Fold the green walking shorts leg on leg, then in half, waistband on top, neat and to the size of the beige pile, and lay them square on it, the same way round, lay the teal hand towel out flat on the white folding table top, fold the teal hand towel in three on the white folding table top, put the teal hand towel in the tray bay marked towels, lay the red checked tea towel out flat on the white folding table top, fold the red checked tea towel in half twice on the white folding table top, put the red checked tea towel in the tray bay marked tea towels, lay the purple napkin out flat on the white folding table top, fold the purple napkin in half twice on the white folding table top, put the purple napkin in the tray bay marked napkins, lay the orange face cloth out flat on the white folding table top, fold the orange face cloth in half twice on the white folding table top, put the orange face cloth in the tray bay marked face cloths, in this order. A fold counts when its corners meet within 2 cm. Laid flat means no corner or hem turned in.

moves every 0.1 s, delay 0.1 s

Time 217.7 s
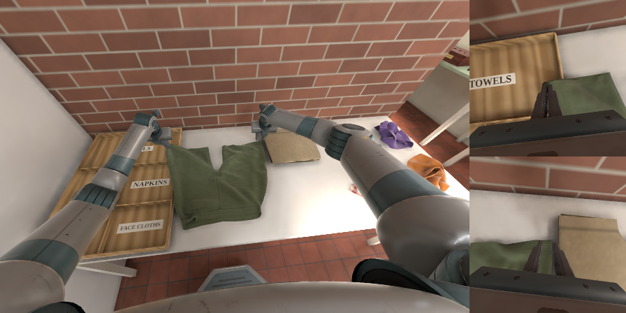C551 R535680429499593538600500503032e582593336 L405675409496593537599500512004e395619299 E493551

hold
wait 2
R501499498500500500503
hold
R500499499500500500494
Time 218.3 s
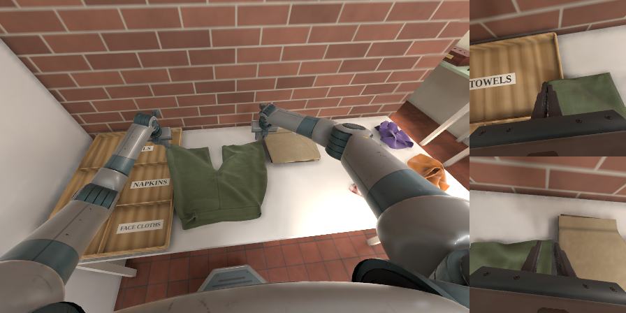C551 R535680429499593538600500503035e582593336 L405675409496593537599500512004e395619299 E493551

R500499499
hold
hold
R496493487499500500500
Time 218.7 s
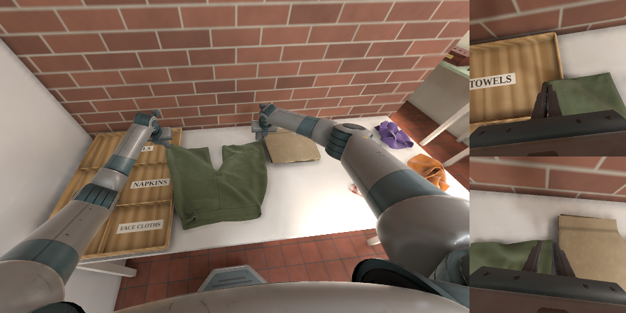C551 R535680429499593537600500503030e582593336 L405675409496593537599500512004e395619299 E493551

R491487475498499500500
R485480460497498500505e519491498
R480476450495498500503e520489498
R477475444494498500500
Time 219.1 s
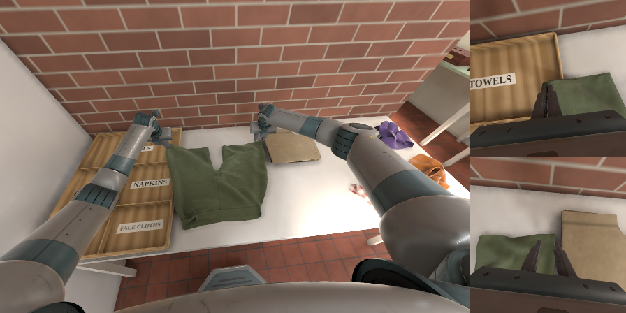C551 R532676421499593536600500504035e586592335 L405675409496593537599500512004e395619299 E493551

R474475442493498499500
R473477442493497499500
R472479443493497499500
R471481443493497500500
